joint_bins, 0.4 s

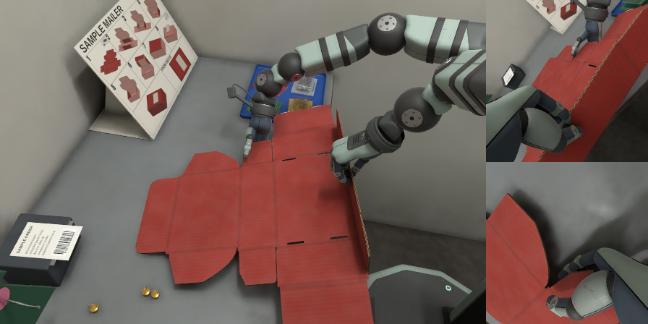R joints 86 25 58 48 19 -55 60, 624 -101 813, 5 99 -9, 0 -9 -100, 27, tips 13 20 104, 18 58 105, 4 61 105, -10 60 102. L joints 136 5 63 123 57 -1 26, 402 -4 932, -15 -5 -99, -99 1 15, 0, tips 13 -31 103, 18 -41 105, 3 -39 103, -10 -38 102. Torso joints 668. Base. Camera 508 538 1504, 13 -67 -73, -98 -21 2

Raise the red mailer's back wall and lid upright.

128 129 128 129 128 129 128 62 128 130 128 128 126 129 128 127 129 128 128 128 128 128 128 128 128 128 128 0 128 128 128 128 128 128 128 128 128 128 128 128 128 128 128 128
